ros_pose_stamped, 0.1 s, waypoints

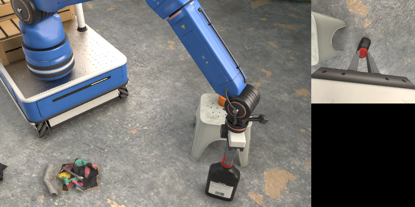R 1118 224 238, 0 0 -100, 75 -66 0, 26. Camera 1515 -403 1130, -59 45 -67, 60 80 0
pose: {position: {x: 1.1178, y: 0.2242, z: 0.2380}, orientation: {x: -0.912, y: -0.411, z: 0.001, w: 0.002}}
gripper: {position: 0.0263}

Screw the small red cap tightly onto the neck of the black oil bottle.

pose: {position: {x: 1.1171, y: 0.2224, z: 0.2310}, orientation: {x: -0.914, y: -0.406, z: 0.005, w: 0.000}}
